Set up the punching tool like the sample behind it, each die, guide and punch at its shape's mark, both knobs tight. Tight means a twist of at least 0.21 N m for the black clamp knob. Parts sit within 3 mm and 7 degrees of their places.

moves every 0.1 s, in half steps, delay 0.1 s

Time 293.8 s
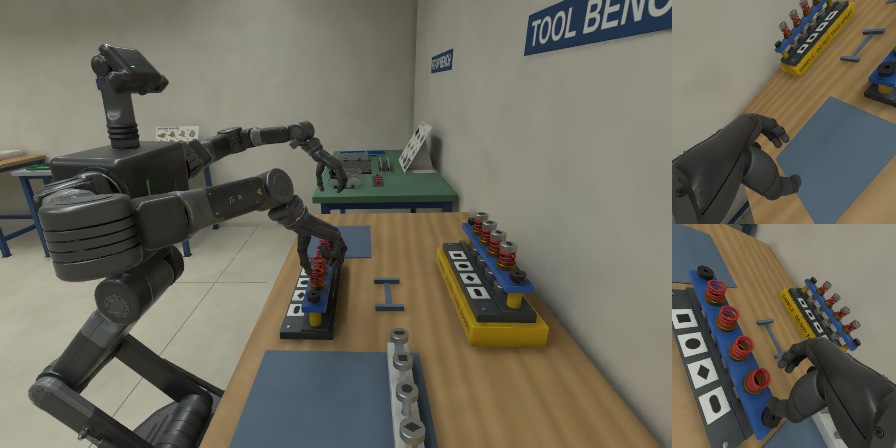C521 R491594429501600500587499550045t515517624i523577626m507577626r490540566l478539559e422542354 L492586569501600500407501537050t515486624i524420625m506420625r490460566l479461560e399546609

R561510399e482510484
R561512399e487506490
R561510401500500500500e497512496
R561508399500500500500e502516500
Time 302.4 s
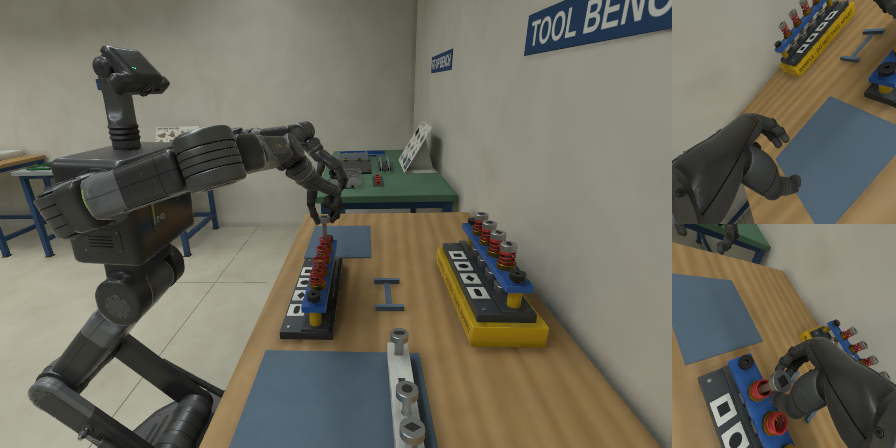C521 R489586488500600501587500549025t516526624i525566626m506565625r490543556l478541551e448528399 L492586569501600500407501537050t515486624i524420625m506420625r490460566l479461560e399546609

R498506498
R498506498
R498506498
R497504496
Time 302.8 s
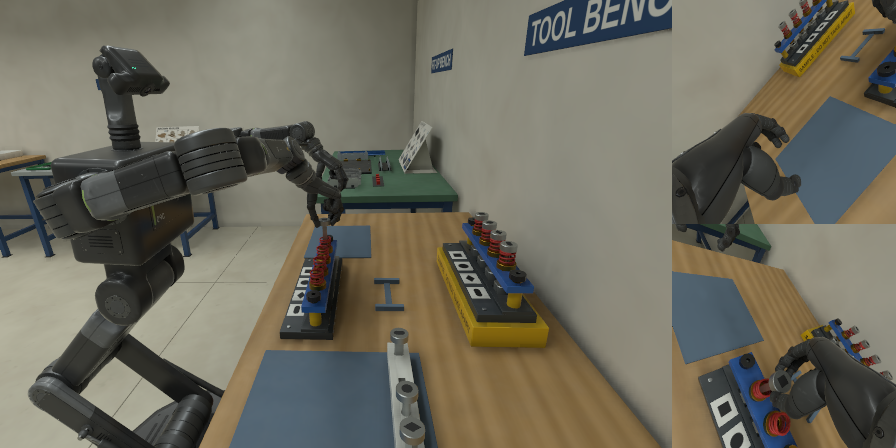C521 R489588488500600501587500549025t516526624i525566626m506565625r490543556l478541551e448529399 L492586569501600500407501537050t515486624i524420625m506420625r490460566l479461560e399546609

R498502498
R498500498
hold
hold
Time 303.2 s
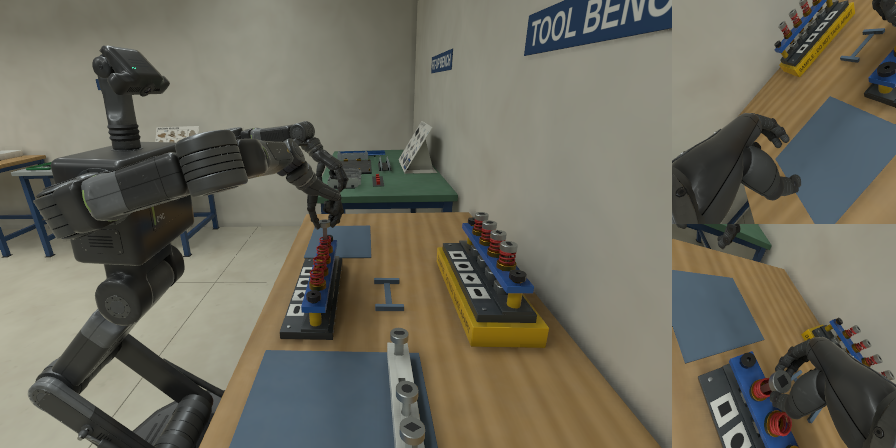C521 R489589488500600501587500549025t516526624i525566626m506565625r490543556l478541551e448529399 L492586569501600500407501537050t515486624i524420625m506420625r490460566l479461560e399546609

hold
R498508498
R498522498
R498532498e505512505
R498530498
